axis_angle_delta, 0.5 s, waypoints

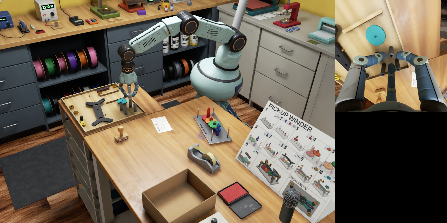R -409 -554 879, 1 1 -100, 99 12 1, 26, tips 0 -21 147, 19 11 147, -18 11 146. Base. Camera 481 -1831 1824, -38 74 -56, 89 46 1

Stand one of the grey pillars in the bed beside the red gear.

position: 0.3 0.0 -3.0; gripper: 2.6; index: 0.0 0.0 0.0; middle: 0.0 0.0 0.0
